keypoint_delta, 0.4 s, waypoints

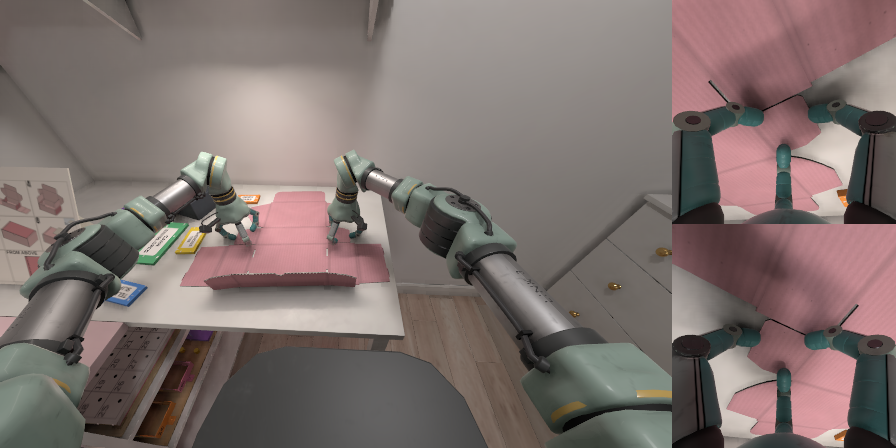R 13 510 516, -10 99 0, -99 -10 -1, 52, tips 0 -37 136, 29 16 133, -29 16 133. L -286 511 509, 10 99 1, -99 10 -3, 52, tips 0 37 135, 28 -16 133, -28 -16 133. Base. Camera 518, 0 67 75, 100 0 0

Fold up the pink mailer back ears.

R497489499471500499501496497t500516495i500500500m501500499 L505489498529500501499496499t500480493i500500500m500500500 B500500499
